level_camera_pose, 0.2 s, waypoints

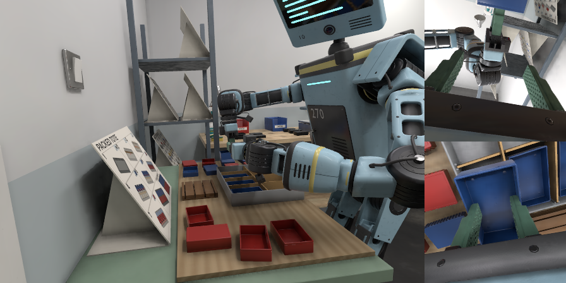R 74 216 1016, 6 100 -5, 7 -6 -100, 40. L 95 152 833, -13 0 99, -99 0 -13, 82. Base. Camera 344, -1 16 99, 100 5 0
R518554504506600495507494400040 L524538458487500599401500487082 B500500500

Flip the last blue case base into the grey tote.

R518563506500600500513500401044 L524538458486501599401500486082
